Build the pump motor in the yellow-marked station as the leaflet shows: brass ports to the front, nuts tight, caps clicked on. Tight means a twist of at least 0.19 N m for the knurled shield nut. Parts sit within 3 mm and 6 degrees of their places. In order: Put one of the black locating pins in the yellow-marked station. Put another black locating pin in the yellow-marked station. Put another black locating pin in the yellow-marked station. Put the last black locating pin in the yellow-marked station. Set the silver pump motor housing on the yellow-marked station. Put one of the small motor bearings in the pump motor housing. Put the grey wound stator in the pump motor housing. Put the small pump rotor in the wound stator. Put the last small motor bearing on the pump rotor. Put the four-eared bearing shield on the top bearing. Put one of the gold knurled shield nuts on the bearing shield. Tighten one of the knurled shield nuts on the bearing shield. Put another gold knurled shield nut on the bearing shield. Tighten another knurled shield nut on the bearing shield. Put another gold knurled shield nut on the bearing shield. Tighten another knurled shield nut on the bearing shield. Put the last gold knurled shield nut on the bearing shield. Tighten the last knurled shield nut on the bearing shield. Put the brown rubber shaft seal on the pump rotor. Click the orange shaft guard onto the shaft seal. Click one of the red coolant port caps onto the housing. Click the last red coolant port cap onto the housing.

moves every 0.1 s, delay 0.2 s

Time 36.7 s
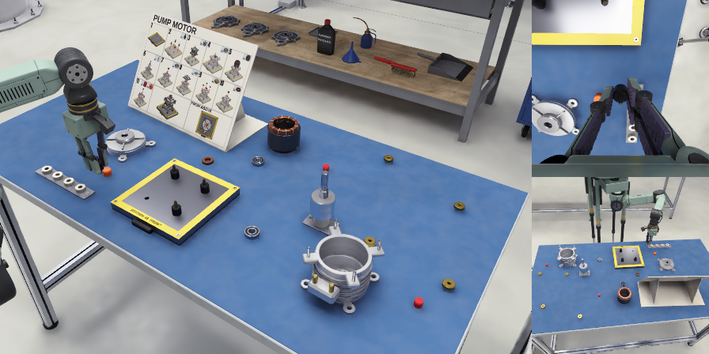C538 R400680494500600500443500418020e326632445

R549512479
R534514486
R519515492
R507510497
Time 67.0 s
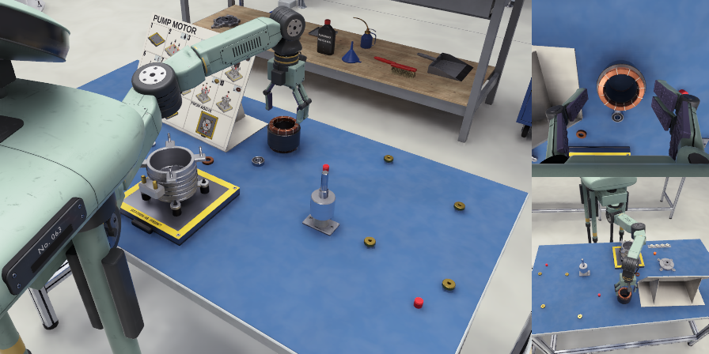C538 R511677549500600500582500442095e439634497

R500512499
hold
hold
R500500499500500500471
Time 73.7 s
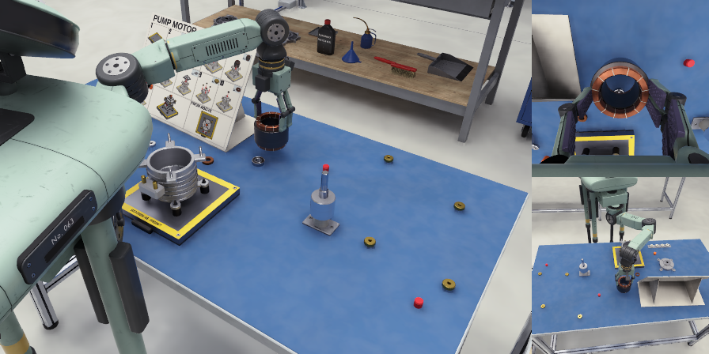C538 R502674536500600500579500439078e420630501

R491479496
R486477494
R482475493
R479472490500499500500
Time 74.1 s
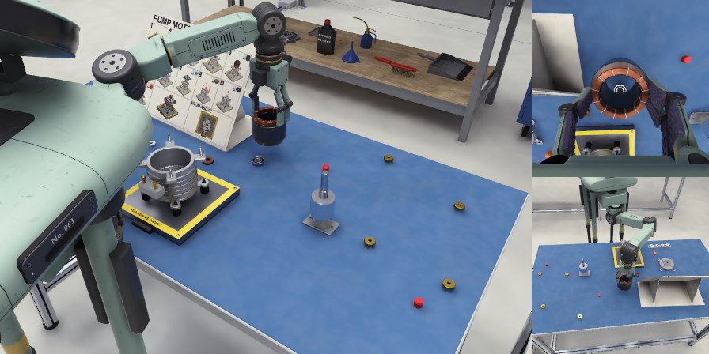C538 R499669535500600500579500439078e419628500

R476472488
R471471485
R466469482
R463468478500499500500
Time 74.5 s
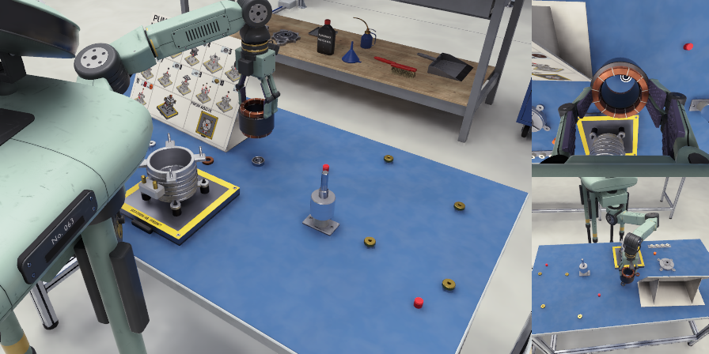C538 R491661531500600500580500440078e411623498

R462469476
R462470473500499500500
R463472471
R463473468500499500500
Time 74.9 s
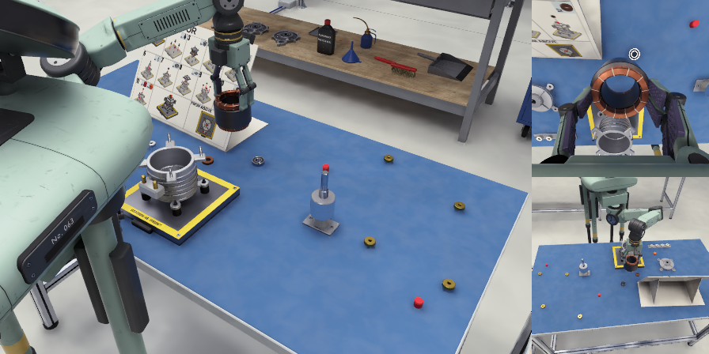C538 R476650522500600500581500441078e397618493

R465475466499499500500
R466477464499498501500
R467480463
R469484462500499500500
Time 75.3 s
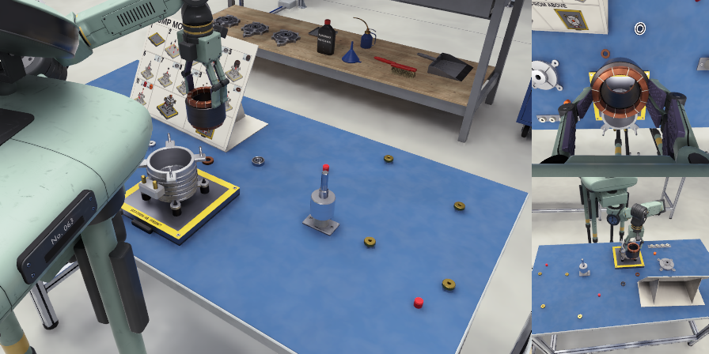C538 R461642509500600500581500442078e382614485

R472489462e472504483
R477495465499499500500e475506485
R481501469
R487508477
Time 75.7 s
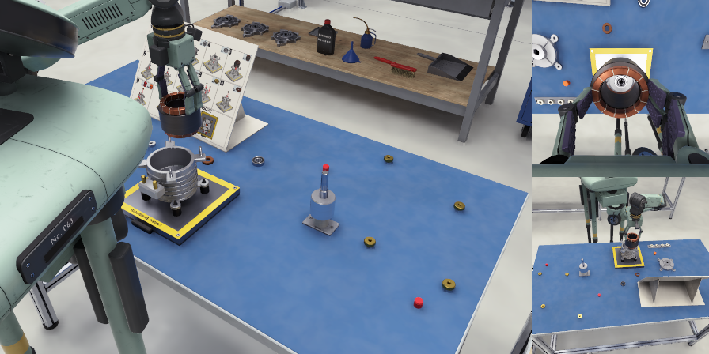C538 R449638494500600501582500443078e370614477

R491514484
R496516493
R499513498
R500508500
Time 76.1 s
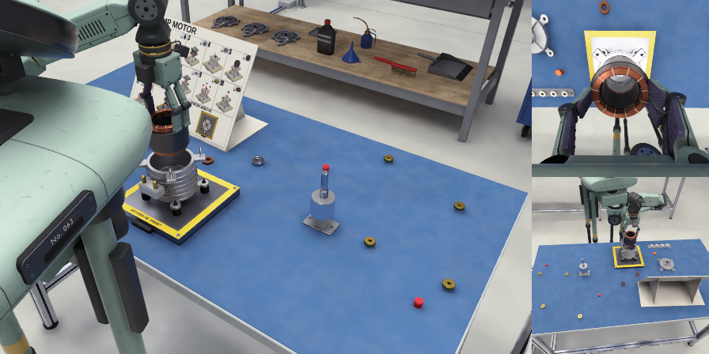C538 R444644485500600500582500443078e362617473

R500504499
R499500499
hold
R500494500
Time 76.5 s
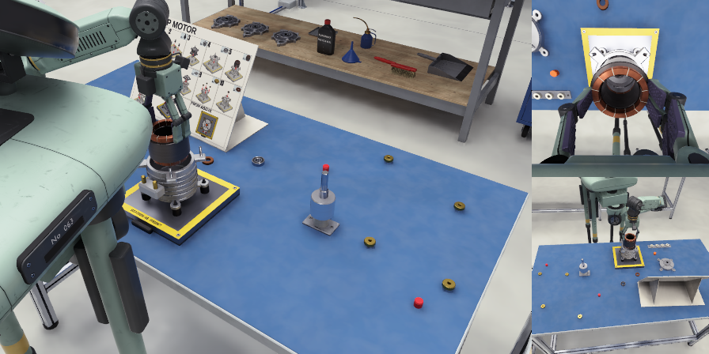C538 R444650485500600500582500443078e361620473

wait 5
R501495500
hold
hold
hold
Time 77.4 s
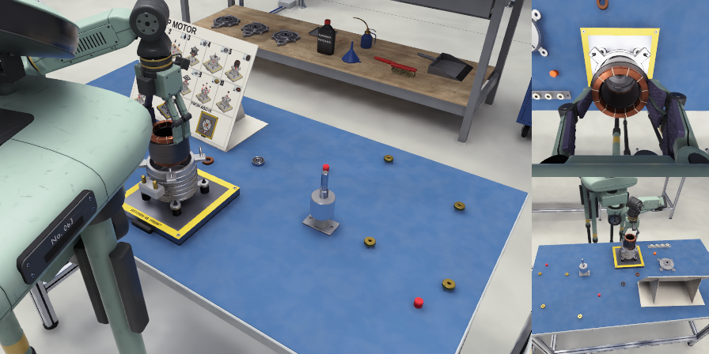C538 R444650485500600500582500443078e361621473

R499494500
R498496501499499501500
R498502501
R499507500
R500505499
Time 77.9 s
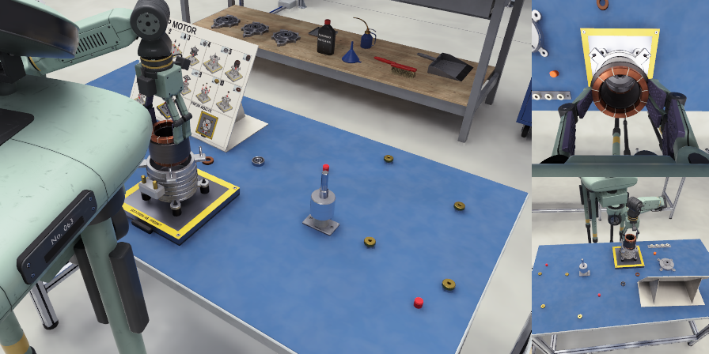C538 R444650485499600499583500444078e361621473

hold
hold
hold
hold
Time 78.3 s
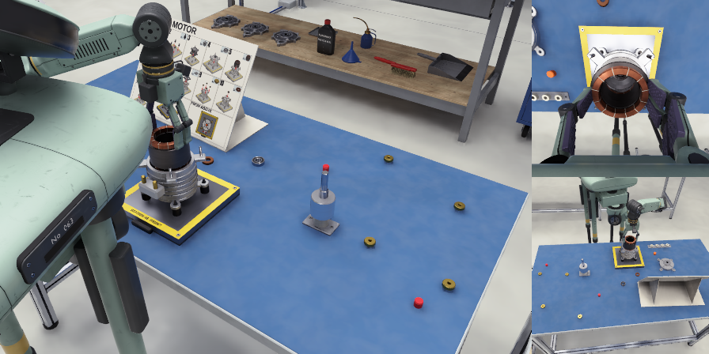C538 R444654486499600499583500444078e360622474

hold
R499497499
R499499499
R499500499
R500500499
R500500499
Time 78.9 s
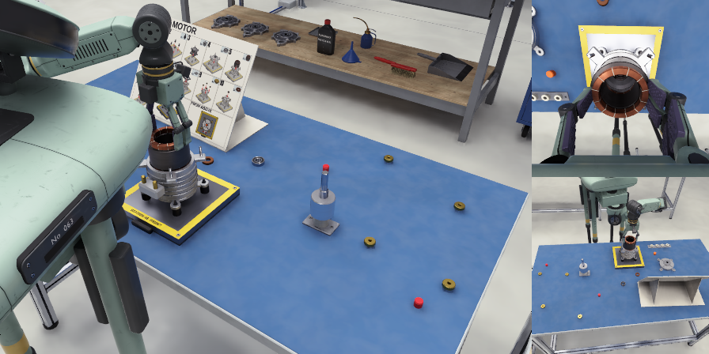C538 R444655485499600499583500444078e360623473

R500500500
R500500500
R500500499
R500500499
